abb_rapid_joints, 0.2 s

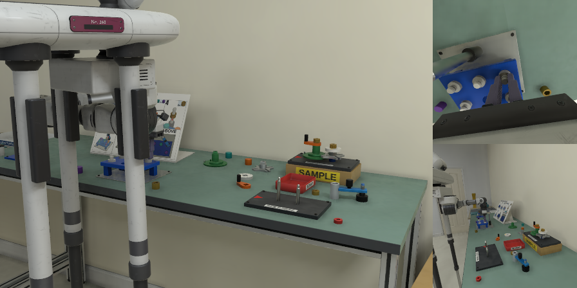R joints -111 90 84 134 86 95 143, 487 238 82, 0 0 -100, 22 -97 0, 14. Torso joints 640. Base. Camera -621 -1086 500, 73 65 -21, 67 -75 1
MoveAbsJ [-110.9,89.6,83.6,134.4,85.9,94.9,143.4], vmax, fine, tool0;
g_MoveTo 13.6;
Set_torso [640.2];
Set_base [0.0,0.0,0.0];

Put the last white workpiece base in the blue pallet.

MoveAbsJ [-111.0,89.4,84.0,134.4,86.4,94.7,143.5], vmax, fine, tool0;
g_MoveTo 8.8;
Set_base [-0.3,0.1,0.0];
